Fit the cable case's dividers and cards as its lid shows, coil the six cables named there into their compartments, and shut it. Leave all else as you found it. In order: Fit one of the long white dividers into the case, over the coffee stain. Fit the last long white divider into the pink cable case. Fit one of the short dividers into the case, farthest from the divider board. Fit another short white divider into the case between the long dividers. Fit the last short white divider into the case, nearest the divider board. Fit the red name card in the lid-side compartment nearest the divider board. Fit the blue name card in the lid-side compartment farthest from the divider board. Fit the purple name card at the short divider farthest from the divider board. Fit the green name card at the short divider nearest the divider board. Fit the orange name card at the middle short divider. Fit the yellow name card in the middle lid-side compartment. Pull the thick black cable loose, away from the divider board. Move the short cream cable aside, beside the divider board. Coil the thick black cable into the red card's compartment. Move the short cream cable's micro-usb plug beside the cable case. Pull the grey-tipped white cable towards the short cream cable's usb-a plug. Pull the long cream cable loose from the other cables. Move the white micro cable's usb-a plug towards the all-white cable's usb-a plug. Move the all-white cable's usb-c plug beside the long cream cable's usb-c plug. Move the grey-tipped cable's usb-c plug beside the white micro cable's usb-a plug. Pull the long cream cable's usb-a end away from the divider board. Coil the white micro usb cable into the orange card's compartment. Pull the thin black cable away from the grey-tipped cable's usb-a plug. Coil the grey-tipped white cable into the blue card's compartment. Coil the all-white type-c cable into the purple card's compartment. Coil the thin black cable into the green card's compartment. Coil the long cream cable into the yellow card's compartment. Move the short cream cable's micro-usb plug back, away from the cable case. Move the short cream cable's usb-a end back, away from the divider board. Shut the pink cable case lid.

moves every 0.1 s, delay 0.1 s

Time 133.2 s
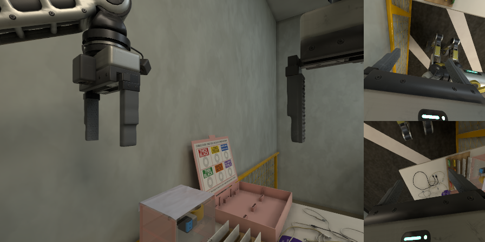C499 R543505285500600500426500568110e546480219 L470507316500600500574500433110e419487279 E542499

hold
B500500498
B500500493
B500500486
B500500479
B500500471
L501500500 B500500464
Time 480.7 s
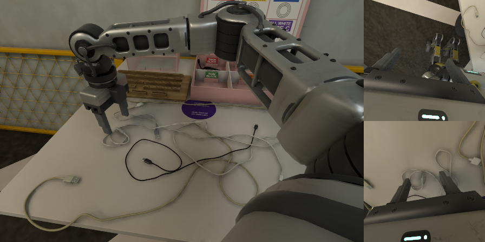C542 R453581339500600500545500589070e525521337 L404488211500600500577500564110e434468155 E460542

R498499500500558500500
R499500501500558500500
R499500501500558500500
R498500501500558500500
R498500501500558500500
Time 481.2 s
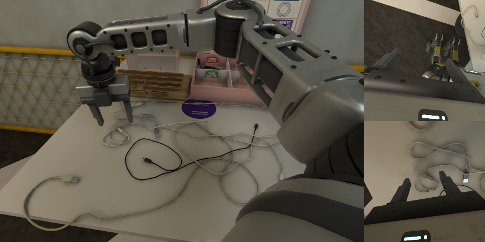C542 R452581339500600500600500504070e524520337 L404488211500600500577500564110e434468156 E460542

R499500501500558500500
R499500501500558500500e498495499
R498500500500559500500
R498500500500559500500
R499500500500545500500
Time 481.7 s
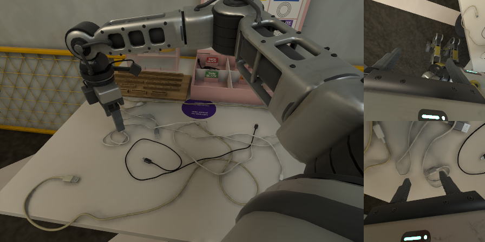C542 R451581340500600500552500414070e523519336 L404488211500600500577500564110e434468155 E460542

R500499501500523500500
hold
R500500500
hold
R502505498500499500483
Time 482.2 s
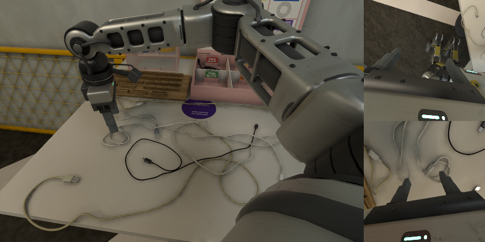C542 R451581340500600500523500403070e523518336 L404488211500600500577500564110e434468155 E460542

R506512494
R507517494499500500500
R504518496
R501514499
hold
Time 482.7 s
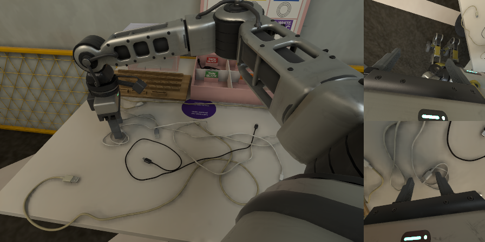C542 R453588338500600499524499403053e525521337 L404488211500600500577500564110e434468155 E460542

R500501500500500501460
R500501500500500500460
R500501500500500500465
hold
hold
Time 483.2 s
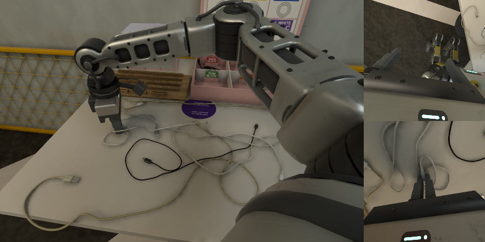C542 R453588338500600500523500403006e525521337 L404488211500600500577500564110e434468155 E460542

hold
hold
hold
R492501498500495500500
R477500496502488501500
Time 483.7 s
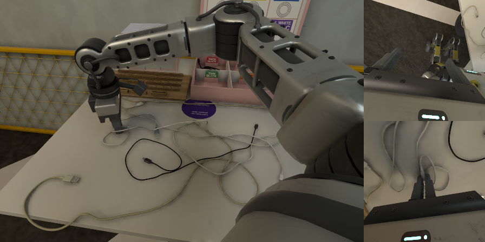C542 R453588338500600500524500403006e525521337 L404488211500600500577500564110e434468155 E460542

R458499493503479503500
R442498491505471504500
R433496489506466505500
R429496488506464505500
R435496487505461504500
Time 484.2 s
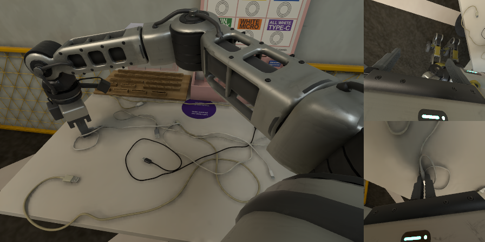C542 R427588334493600505565508425006e505523330 L404488211500600500577500564110e434468155 E460542

R447497486505456502500
R467497485504451499500
R491498483502446495500
R508499482501443492500
R517500482500442492500
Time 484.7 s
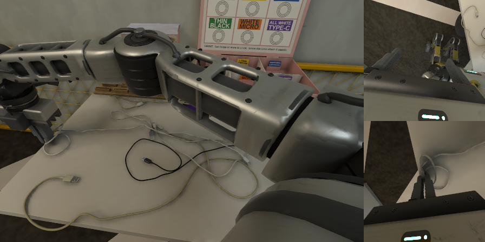C542 R409586326492600503600508502006e485527315 L404488211500600500577500564110e434468155 E460542

R522500483500442493500
R526500484500441496500
R530500486500441499500
R533499490500442500500
R535499494500442500500e529493521
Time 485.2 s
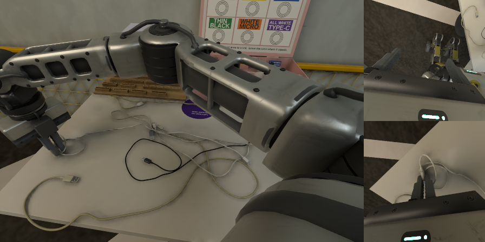C542 R423587317499600500546500589006e493526322 L404488211500600500577500564110e434468155 E460542

R535500498500441499500e531496519
R536501502500441499500e533498518
R535500506500442500500
R533500510500442500500
R531500514500441499500
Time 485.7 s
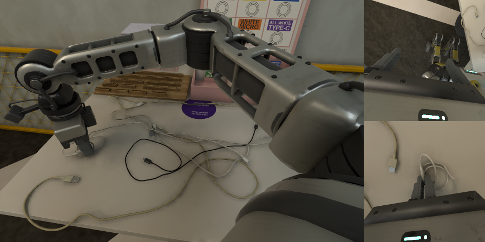C542 R441587318499600500444499583006e510524333 L404488211500600500577500564110e434468155 E460542

R528500518500441499500
R524500521500441500500
R519501522500441500500
R515501522500441500500
R511502522501441500500
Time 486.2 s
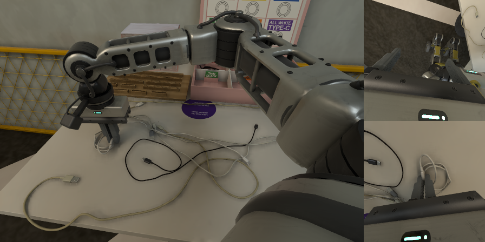C542 R454587328500600499401499490006e525526337 L404488211500600500577500564110e434468155 E460542

R507503520501441500500e506499501
R503503517501441500500
R500502514501442500500
R499503510500449500500
R498503506500460500500
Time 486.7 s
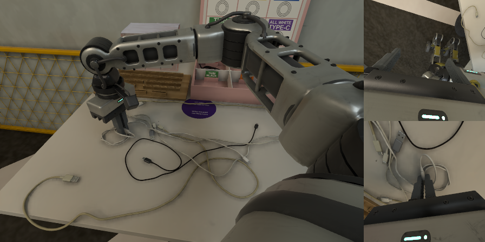C542 R457588337500600500460500408006e529526338 L404488211500600500577500564110e434468156 E460542

R499501503501474500500
R500500502501488500500
hold
hold
hold
R500501500500500500510
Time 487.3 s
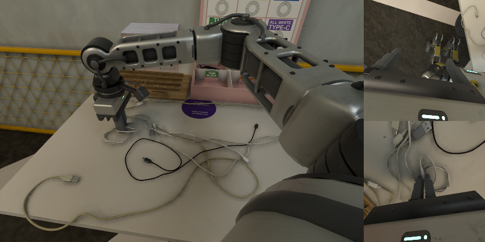C542 R456588338500600500490500400006e529527338 L404488211500600500577500564110e434468156 E460542

R500501500500500500509
hold
hold
hold
hold
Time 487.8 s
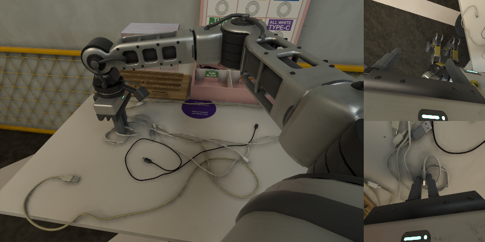C542 R456588339500600500490500400015e529527338 L404488211500600500577500564110e434468156 E460542

R500497499
R500490499
R499484500500512500500
R500484501500535500500
R500488501499552500540
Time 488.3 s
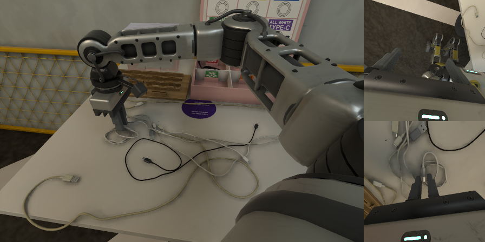C542 R456584338500600500477500403015e529525338 L404488211500600500577500564110e434468156 E460542

R499494501499557500540e499492499
R498498501500558500538e497493499
R498500500500558500500
R499500500500558500500
R499500501500558500500
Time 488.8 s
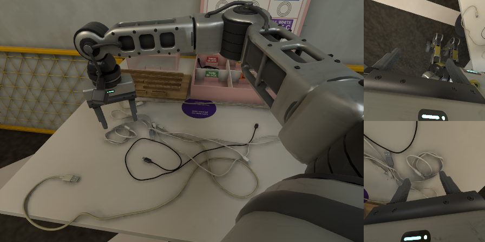C542 R456581339500600500404500470070e528522338 L404488212500600500577500564110e434468156 E460542

R498500501500558500500
R498500501499558500500
R499500501499558500500
R499500501500559500500e499496500
R499499500500559500500
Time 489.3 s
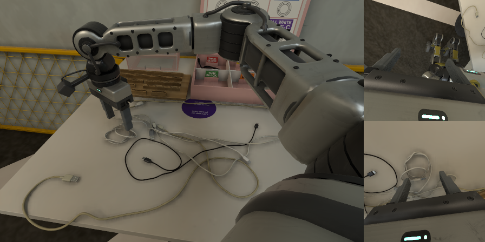C542 R455581339500600499428500569070e527522338 L404488211500600500577500564110e434468156 E460542

R499500500500558500500
R499501501500558500500
R498500501500558500500e499496499
R498499501500558500500
R498499501500558500500
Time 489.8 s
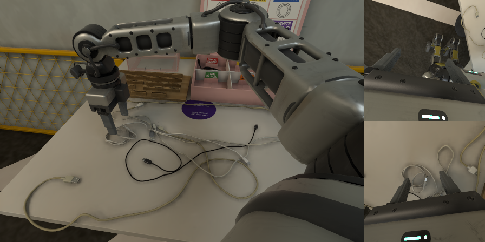C542 R454582339500600500525500597070e526521337 L404489211500600500577500564110e434468155 E460542

R498499501499558500500
R498500500499558500500
R499500500500558500500e499495499
R499500501500558500500
R499499501500558500500
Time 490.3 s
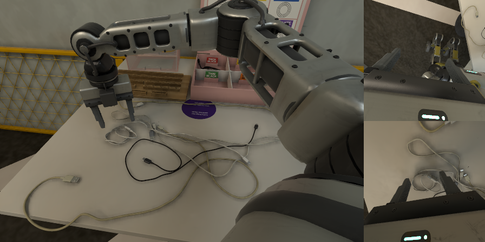C542 R454581340500600500597500525070e526520337 L404488211500600500577500564110e434468155 E460542

R498500501500558500500
R498500500500558499500
R499500501499558500500e497495499
R499499501499558500500
R499499501500558500500
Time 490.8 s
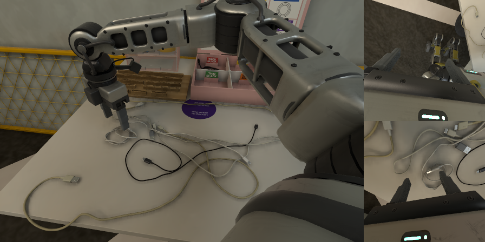C542 R453581340500600500569500428070e524518336 L404488212500600500577500564110e434468155 E460542

R499500500500546500500
R499500500500523500500
hold
hold
R500500500500500500500
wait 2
R505505500500500500476
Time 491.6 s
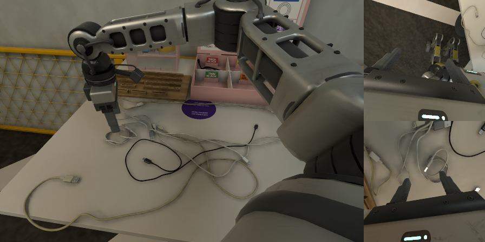C542 R452581340500600500524500403070e524517336 L404489211500600500577500564110e434468155 E460542

R510510499
R510513499
R507512499
R503512499
R501511500
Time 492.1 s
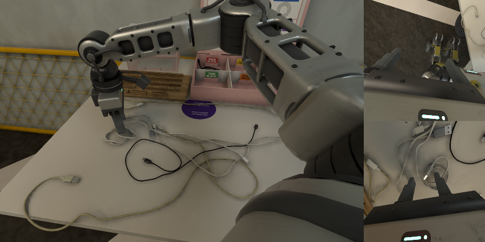C542 R456586340500600500524500403046e527518337 L404489211500600500577500564110e434468155 E460542

hold
R500502500500500500460
R500501500500500500460
R500501500500500500460
hold
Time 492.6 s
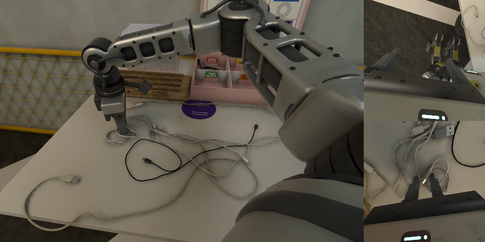C542 R456589340500600500524500403011e527520337 L404489211500600500577500564110e434468155 E460542

hold
hold
R501498501
R505486501500500502500
R509470500500500505500
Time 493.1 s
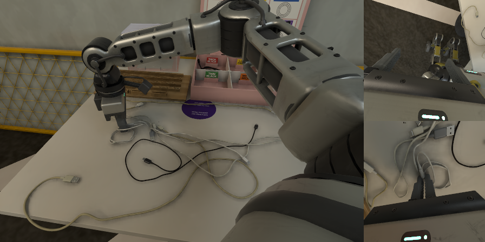C542 R456588340500600500524500403006e527520337 L404489211500600500577500564110e434468155 E460542

R515452500500500507500e531478499
R519441500500500508500
R520434500500500509500
R521433500500500509500
R522434500500500509500
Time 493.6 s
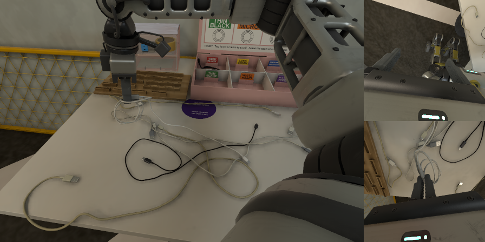C542 R465559340485599500523504403006e543510336 L404488211500600500577500564110e434468156 E460542

R524435499500500509500
R527437499500499509500
R529438500500500510500
R532439500499500511500e529492488
R531441500500500511500
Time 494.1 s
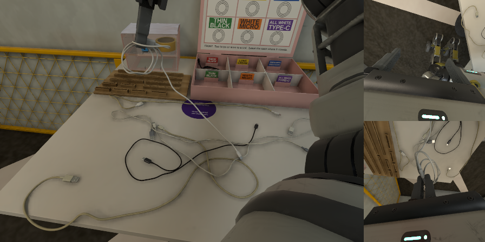C542 R479525340467595501522508403006e560504332 L404488211500600500577500564110e434468155 E460542

R519444500501499511500
R500451500501498511500
R470467500501497510500
R445486501502496509500
R433505501503495506500
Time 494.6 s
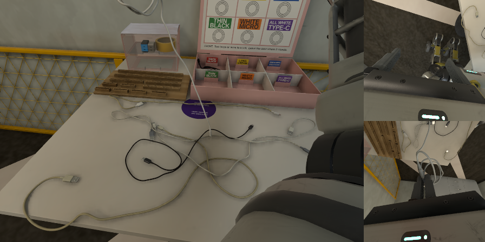C542 R478501340450586500524514404006e563499328 L404488211500600500577500564110e434468155 E460542

R434518501504494504500
R440533500504493501500e463501506
R447545500505491498500
R453554501506490496500
R460554501505491495500
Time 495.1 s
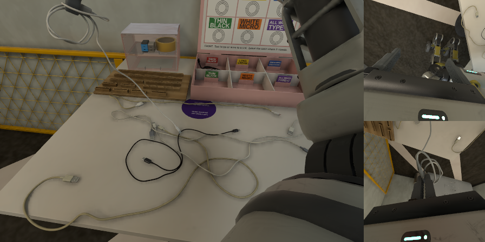C542 R447516340448586499536521409006e543497332 L404488211500600500577500564110e434468155 E460542

R477536500503495496500
R492513500
hold
R501500500
hold
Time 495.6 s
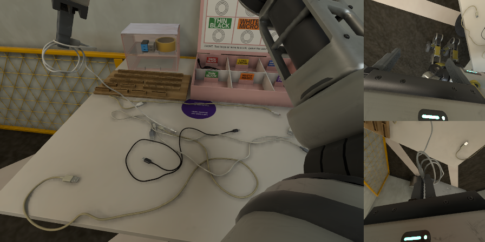C542 R438528340452588499543523413006e533501333 L404488211500600500577500564110e434468155 E460542

R490515500502497499500
R474537500504493496500
R463555500505490493500
R461558499506489493500
R463559496507488492500
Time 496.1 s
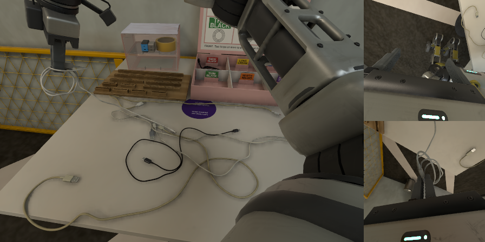C542 R427544340459591499554524419006e523505333 L404488211500600500577500564110e434468155 E460542

R465560493507487491500
R468561488508485489500
R472561485509483487500
R478555482510477487500
R484546480510469487500
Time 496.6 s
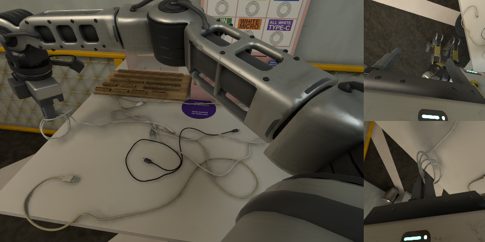C542 R410576334477597503578520441006e497518324 L404488211500600500577500564110e434468155 E460542

R493529480508459488500
R503512480504450489500
R512502481502444490500
R517500480500442491500
R522499481499441493500
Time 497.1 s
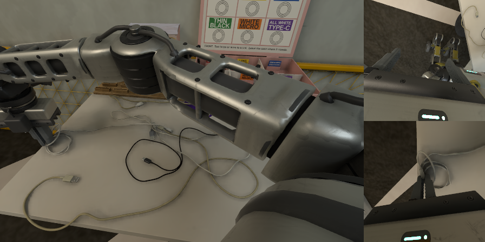C542 R411587324495600502597504523006e485526314 L404488211500600500577500564110e434468155 E460542

R527499482499441496500
R531500485500441499500
R533500488500441500500e529491523
R535499492500441500500e531494522
R537500496500441499500e531497520
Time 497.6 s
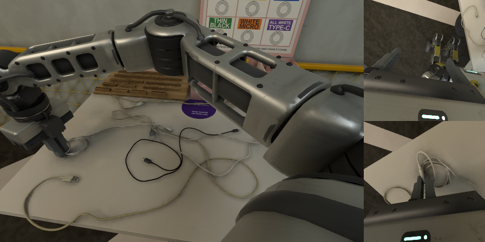C542 R426586316499600500525500597006e496523324 L404488211500600500577500564110e434468155 E460542

R538500501500441499500
R537500505500441499500
R534500510500441500500
R532500514499441500500
R529500518500441499500
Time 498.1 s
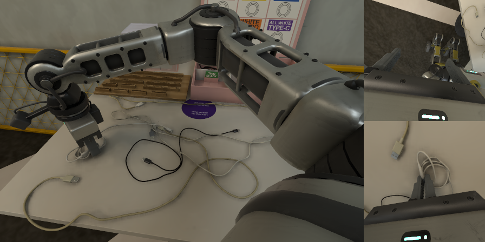C542 R445587318499600500427499568006e513522334 L404488211500600500577500564110e434468155 E460542

R525500521500441499500
R520501522500441500500e521500505
R515501522500441500500
R511502522501441500500
R507503521500441500500
